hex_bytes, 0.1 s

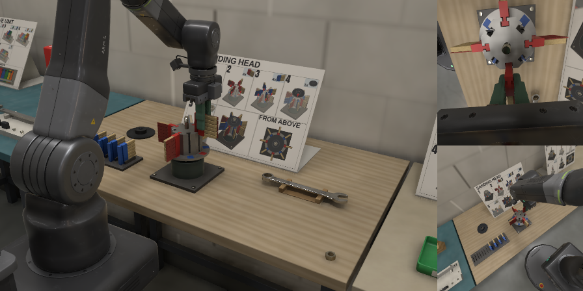R -36 439 1076, 0 100 0, 52 0 85, 11. Base. Camera 603, 0 42 91, 100 -1 0

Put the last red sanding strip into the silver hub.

7FF7FE823800800800FFF800800800
